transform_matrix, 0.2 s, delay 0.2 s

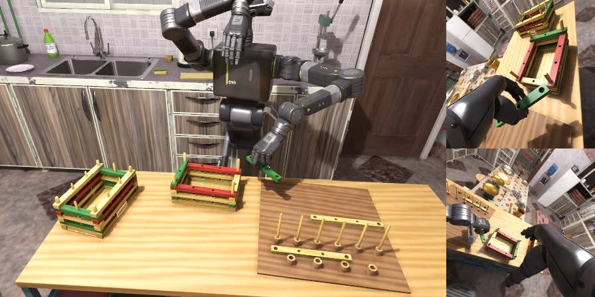R 368 49 502, 0 0 -100, 100 0 0, 96, tips 15 -12 123, 21 106 124, 4 106 125, -13 107 122, -28 104 102. L 515 185 147, -1 -1 -100, -78 63 0, 18, tips 15 -30 124, 24 -63 125, 6 -62 125, -10 -42 56, -22 -42 51. Base. Camera 1446 273 806, -82 -21 -54, -26 97 2
right matrix: -0.001 1.000 -0.003 0.368 1.000 0.001 0.002 0.049 0.002 -0.003 -1.000 0.502; gripper: 0.096; thumb: 0.015 -0.012 0.123; index: 0.021 0.106 0.124; middle: 0.004 0.106 0.125; ring: -0.013 0.107 0.122; little: -0.028 0.104 0.102
left matrix: -0.629 -0.777 -0.006 0.515 -0.777 0.629 -0.007 0.185 0.009 0.000 -1.000 0.147; gripper: 0.018; thumb: 0.015 -0.030 0.124; index: 0.024 -0.063 0.125; middle: 0.006 -0.062 0.125; ring: -0.010 -0.042 0.056; little: -0.022 -0.042 0.051
base: 0.000 0.000 0.000

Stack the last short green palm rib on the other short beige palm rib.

right matrix: -0.001 1.000 -0.003 0.367 1.000 0.001 0.002 0.049 0.002 -0.003 -1.000 0.502
left matrix: -0.903 -0.430 -0.005 0.533 -0.430 0.903 -0.016 0.140 0.011 -0.013 -1.000 0.170; gripper: 0.003; thumb: 0.016 -0.041 0.122; index: 0.023 -0.058 0.123; middle: 0.006 -0.057 0.123; ring: -0.011 -0.042 0.056; little: -0.021 -0.041 0.051
